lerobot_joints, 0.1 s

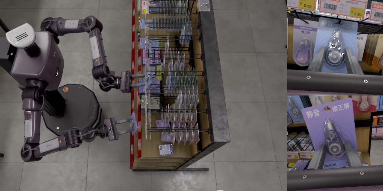R joints 19 77 9 109 -41 -1 94, 613 -358 1216, 92 35 -18, 33 -94 -11, 40. L joints 112 -4 -100 76 -41 -80 142, 665 -127 1280, 95 6 29, 5 -100 5, 40. Torso joints 680. Base. Camera 689 -689 2490, -1 37 -93, 100 8 2
{"right_j1.pos": 19.2, "right_j2.pos": 77.2, "right_j3.pos": 8.6, "right_j4.pos": 109.3, "right_j5.pos": -40.6, "right_j6.pos": -0.9, "right_j7.pos": 93.9, "right_grip.pos": 36, "left_j1.pos": 112.3, "left_j2.pos": -4.4, "left_j3.pos": -100.2, "left_j4.pos": 75.6, "left_j5.pos": -40.8, "left_j6.pos": -80.2, "left_j7.pos": 142.4, "left_grip.pos": 37, "t1.pos": 679.6, "forward.pos": 0.0, "left.pos": 0.0, "turn_left.pos": 0.0}

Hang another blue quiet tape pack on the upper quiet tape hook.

{"right_j1.pos": 19.2, "right_j2.pos": 77.2, "right_j3.pos": 8.6, "right_j4.pos": 109.3, "right_j5.pos": -40.6, "right_j6.pos": -0.9, "right_j7.pos": 93.9, "right_grip.pos": 30, "left_j1.pos": 113.2, "left_j2.pos": -5.9, "left_j3.pos": -104.7, "left_j4.pos": 73.8, "left_j5.pos": -37.9, "left_j6.pos": -81.3, "left_j7.pos": 143.5, "left_grip.pos": 30, "t1.pos": 679.7, "forward.pos": 0.0, "left.pos": -0.1, "turn_left.pos": 0.0}
